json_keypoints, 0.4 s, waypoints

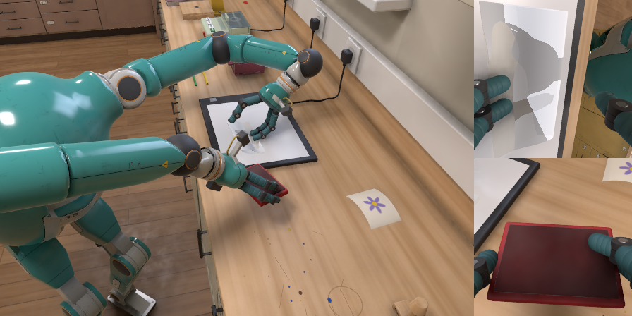R 532 190 91, 28 68 -67, 95 -32 8, 92, tips 0 -58 145, 12 39 147, -12 63 145. L 386 381 57, -46 -55 -70, -46 -52 72, 74, tips 0 47 145, 12 -45 146, -12 -45 146. Camera 796 -318 660, -40 63 -66, 85 53 1
{"right": {"points": [498.3, 107.8, 171.9, 479.6, 207.7, 87.0, 585.2, 172.3, 95.7], "thumb": [0.0, -57.6, 145.2], "index": [11.5, 38.8, 146.7], "middle": [-11.5, 63.5, 145.1]}, "left": {"points": [441.0, 446.7, 140.9, 364.2, 355.9, 91.0, 407.9, 405.3, 23.4], "thumb": [0.0, 46.7, 145.5], "index": [11.5, -45.1, 146.1], "middle": [-11.5, -44.6, 146.3]}}

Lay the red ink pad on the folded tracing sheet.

{"right": {"points": [438.5, 140.7, 171.1, 427.9, 238.3, 86.7, 518.8, 206.3, 93.8], "thumb": [0.0, -45.5, 146.2], "index": [11.5, 40.2, 146.7], "middle": [-11.5, 41.5, 147.0]}, "left": {"points": [440.8, 447.4, 138.2, 362.8, 355.1, 90.3, 408.5, 407.8, 18.6], "thumb": [0.0, 46.4, 145.2], "index": [11.5, -49.1, 147.1], "middle": [-11.5, -52.6, 146.3]}}
